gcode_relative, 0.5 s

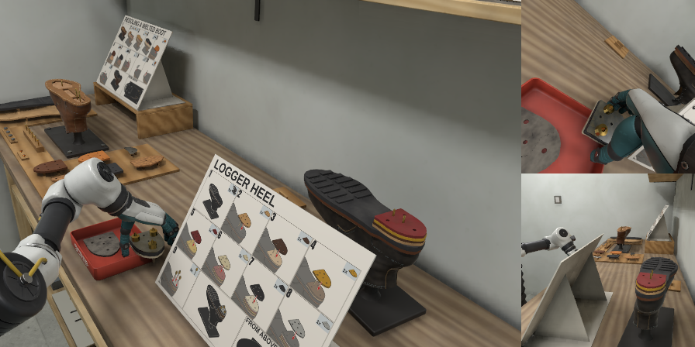R 360 -453 39, 1 -1 -100, 65 -76 1, 86, tips 15 -3 124, 21 97 125, 4 97 125, -12 97 121, -27 98 106. Base. Camera -494 -771 658, 90 7 -44, 10 -99 4

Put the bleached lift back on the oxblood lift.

G91 G1 X1.0 Y-0.6 Z-1.2 A0.0 B0.0 C0.0 S86.0
